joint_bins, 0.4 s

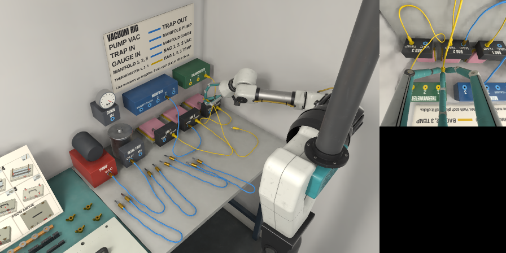R joints 17 62 -29 101 36 -45 -24, 678 -481 169, 73 -1 -69, 36 86 37, 6, tips 0 -11 199, 9 7 200, -5 3 198. Torso joints 532. Base. Camera -149 555 1101, 51 -57 -64, -74 -67 0

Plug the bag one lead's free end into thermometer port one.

165 114 115 99 148 119 99 0 128 128 128 128 128 128 128 128 128 128 128 128 128
